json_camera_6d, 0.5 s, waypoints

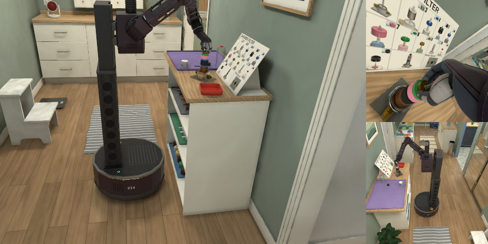R 138 -432 1765, -4 88 46, 78 32 -53, 21, tips 14 23 104, 19 56 105, 4 58 105, -8 34 52, -17 33 47. Base. Camera 1463, 5 -88 -46
{"arm": {"position": [0.138, -0.432, 1.765], "rotation": [0.620, -0.341, 0.707, 0.784, 0.319, -0.533], "gripper": 0.021, "thumb": [0.014, 0.023, 0.104], "index": [0.019, 0.056, 0.105], "middle": [0.004, 0.058, 0.105], "ring": [-0.008, 0.034, 0.052], "little": [-0.017, 0.033, 0.047]}, "base": [0.000, 0.000, 0.000]}

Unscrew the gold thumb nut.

{"arm": {"position": [0.135, -0.432, 1.763], "rotation": [-0.500, -0.427, 0.754, 0.864, -0.192, 0.465], "gripper": 0.007, "thumb": [0.013, 0.043, 0.096], "index": [0.019, 0.048, 0.102], "middle": [0.005, 0.048, 0.101], "ring": [-0.008, 0.034, 0.049], "little": [-0.017, 0.033, 0.044]}, "base": [0.000, 0.000, 0.000]}
